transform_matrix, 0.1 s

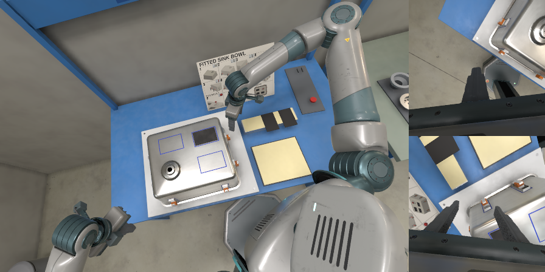R 499 -193 210, 0 2 -100, -44 90 2, 86. L 400 401 308, 0 0 -100, 24 -97 0, 0. Base. Camera 199 104 1018, 38 -15 -91, -63 -77 -13
right matrix: -0.898 -0.441 -0.003 0.499 -0.441 0.897 0.020 -0.193 -0.006 0.019 -1.000 0.210; gripper: 0.086
left matrix: 0.971 0.239 0.001 0.400 0.239 -0.971 -0.002 0.401 0.000 0.002 -1.000 0.308; gripper: 0.000
base: 0.000 0.000 0.000

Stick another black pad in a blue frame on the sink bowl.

right matrix: -0.987 -0.159 -0.006 0.477 -0.159 0.987 0.013 -0.258 0.004 0.014 -1.000 0.189
left matrix: 0.971 0.239 0.000 0.399 0.239 -0.971 -0.001 0.401 0.000 0.001 -1.000 0.308
